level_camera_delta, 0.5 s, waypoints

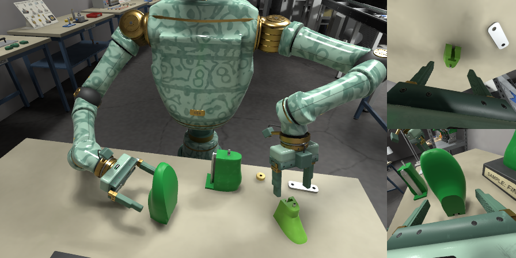R -121 509 427, 89 33 -31, -33 0 -94, 110. L 264 477 411, 10 95 -29, 95 -1 30, 81. Base. Camera 597, 0 58 82, 100 0 0

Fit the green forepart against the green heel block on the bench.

R545517484500500500500 L500500500
